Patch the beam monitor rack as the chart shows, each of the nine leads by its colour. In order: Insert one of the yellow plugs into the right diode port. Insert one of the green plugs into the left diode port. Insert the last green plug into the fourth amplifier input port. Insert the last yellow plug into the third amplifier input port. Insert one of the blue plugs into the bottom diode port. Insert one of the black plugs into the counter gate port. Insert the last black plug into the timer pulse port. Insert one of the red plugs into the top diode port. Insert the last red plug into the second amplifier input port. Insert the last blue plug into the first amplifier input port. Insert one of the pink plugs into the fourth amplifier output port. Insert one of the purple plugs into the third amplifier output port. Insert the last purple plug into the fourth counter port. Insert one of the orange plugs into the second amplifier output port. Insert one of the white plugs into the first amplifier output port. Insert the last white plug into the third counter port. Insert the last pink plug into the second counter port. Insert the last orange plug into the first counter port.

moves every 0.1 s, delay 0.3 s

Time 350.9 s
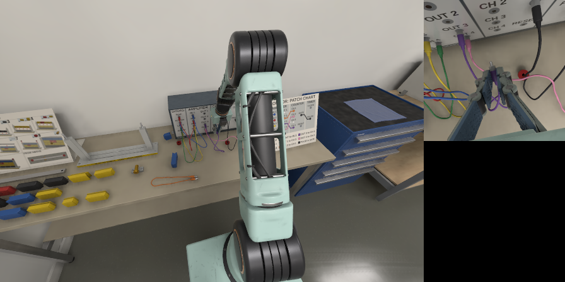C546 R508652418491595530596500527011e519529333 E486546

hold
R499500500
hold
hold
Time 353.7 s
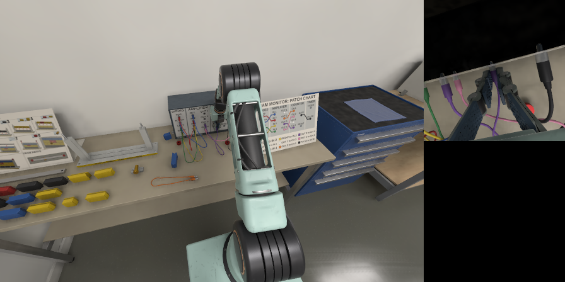C546 R506659434493596528597500523011e516542342 E486546

R501500500
hold
hold
hold
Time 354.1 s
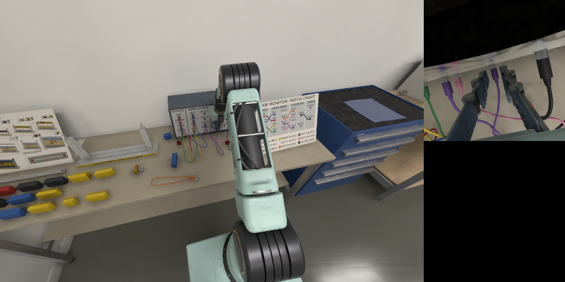C546 R506659434493596528597500523025e516542342 E486546

R501492497500500500503
R501484492
R500476481500501500500
R497471473500503500500
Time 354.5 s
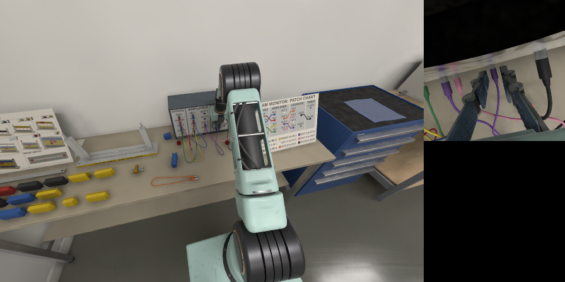C546 R506658433493596527597500523025e517541341 E486546

R485463473499508499500
R472456477498513499500
R464455478497518499500
R464458474498523500500
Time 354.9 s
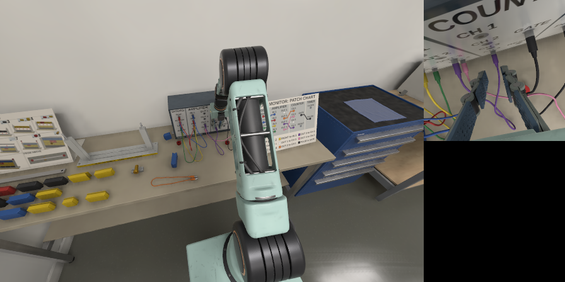C546 R504645424495596528599500517028e513528331 E486546

R470469463500527500500
R476481452501530500500
R478493450501530500500
R476501454501531499500
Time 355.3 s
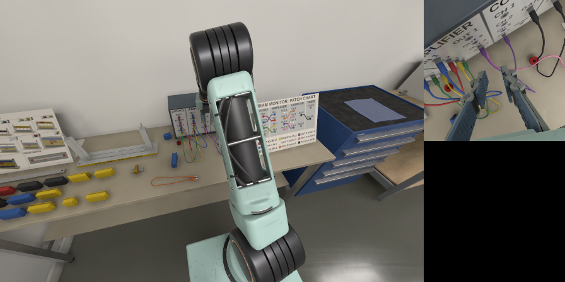C546 R490628412504596528599500485028e501519315 E486546

R473509456500531498500
R471515456500531498500e462509476
R472521456500531498500
R473524457501531498500
